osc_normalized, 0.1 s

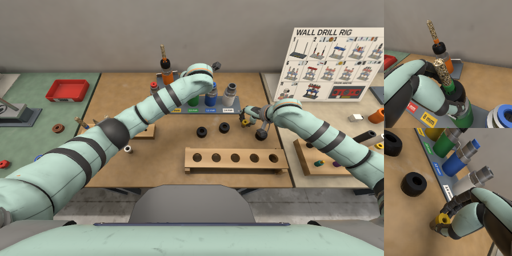R 444 -228 837, 0 0 -100, 87 50 0, 17, tips 13 24 105, 20 53 106, 5 55 105. L 575 -5 926, 37 -29 -88, -62 -79 0, 38, tips 13 -12 105, 20 -62 105, 5 -63 105. Base. Head 0 56. Camera 105 -3 1395, 49 0 -87, 0 -100 0

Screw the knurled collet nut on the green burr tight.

[0.000, 0.002, 0.000, 0.000, 0.000, 0.000, 0.94, 0.000, 0.000, 0.000, 0.000, 0.000, 0.000, 0.000, 0.000, 0.000, 0.003, 0.001, -0.002, -0.004, 0.003, -0.314, 0.43, 0.000, 0.000, 0.000, 0.000, 0.000, 0.000, 0.000, 0.000, 0.000, 0.000, 0.000, 0.000, 0.000, 0.000]
